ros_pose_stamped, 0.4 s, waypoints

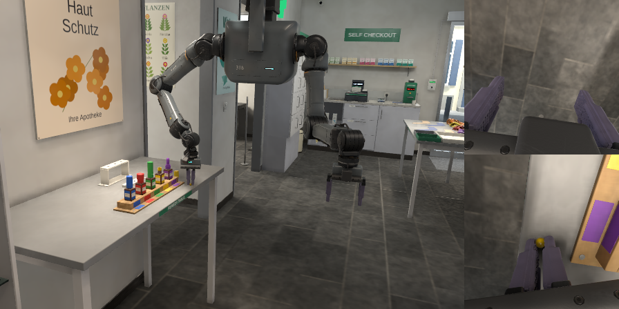R 127 -289 897, 0 0 -100, 30 -95 0, 10. L 465 420 1026, 0 0 -100, 0 -100 0, 94. Base. Camera 1745 386 1473, -93 -27 -24, -29 96 3
right_pose: {position: {x: 0.1273, y: -0.2892, z: 0.8975}, orientation: {x: -0.988, y: -0.153, z: 0.000, w: 0.001}}
right_gripper: {position: 0.0105}
left_pose: {position: {x: 0.4651, y: 0.4198, z: 1.0258}, orientation: {x: -1.000, y: 0.000, z: 0.000, w: 0.000}}
left_gripper: {position: 0.0940}
base: {forward: 0.0000, left: 0.0000, turn_left: 0.000}

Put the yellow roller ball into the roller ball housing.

right_pose: {position: {x: 0.1942, y: -0.3582, z: 1.0076}, orientation: {x: -0.983, y: -0.152, z: -0.099, w: 0.018}}
right_gripper: {position: 0.0001}
